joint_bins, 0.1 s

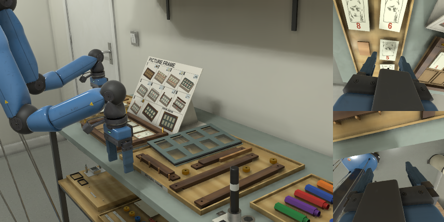R joints 26 9 104 0 -113 -48, 442 -394 941, 0 0 -100, 36 -93 0, 94. L joints 27 7 102 0 -109 -5, 428 394 913, 0 0 -100, 38 -93 0, 64. Torso joints 761. Base. Camera 365 -1520 1470, 19 93 -31, 97 -22 -5

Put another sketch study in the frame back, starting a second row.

128 128 128 128 128 128 255 129 127 125 128 133 128 174 128 128 128 128
